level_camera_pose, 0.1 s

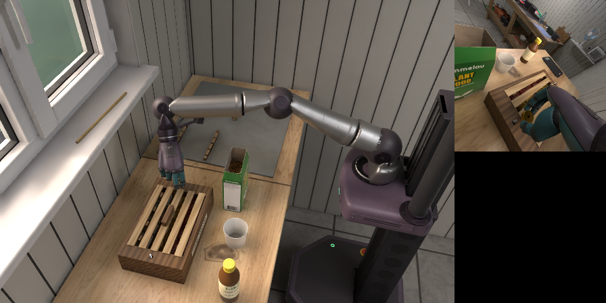R -160 926 838, -1 100 0, 19 0 -98, 19, tips 17 29 124, 23 62 125, 6 63 125, -10 43 56, -22 41 51. Base. Camera 1052, 0 69 72, 100 1 0
R460732460499600500519500402019t500500500i500500500m500500500r500500500l500500500 B500500500

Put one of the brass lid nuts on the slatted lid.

R462733462500600500519500402004t500513497i499494498m500492497
